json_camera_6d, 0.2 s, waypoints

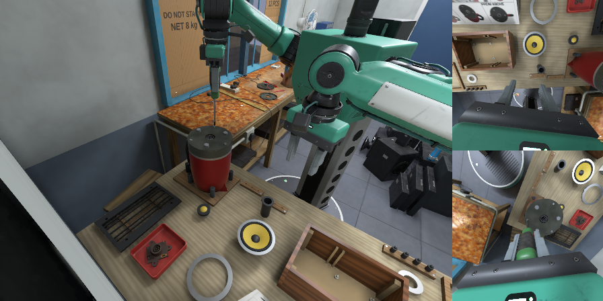R -32 -203 641, -4 80 60, -4 60 -80, 29. L 175 27 474, -4 79 61, -63 -49 60, 50. Base. Camera 602, 4 -79 -61
{"right": {"position": [-0.032, -0.203, 0.641], "rotation": [0.999, 0.052, -0.008, -0.038, 0.603, -0.797], "gripper": 0.029}, "left": {"position": [0.175, 0.027, 0.474], "rotation": [-0.775, 0.362, -0.518, -0.631, -0.490, 0.602], "gripper": 0.050}, "base": [0.000, 0.000, 0.000]}

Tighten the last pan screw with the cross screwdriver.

{"right": {"position": [-0.034, -0.203, 0.643], "rotation": [0.918, -0.211, 0.337, 0.396, 0.571, -0.719], "gripper": 0.000}, "left": {"position": [0.175, 0.028, 0.475], "rotation": [-0.775, 0.362, -0.518, -0.631, -0.489, 0.602], "gripper": 0.050}, "base": [0.000, 0.000, 0.000]}
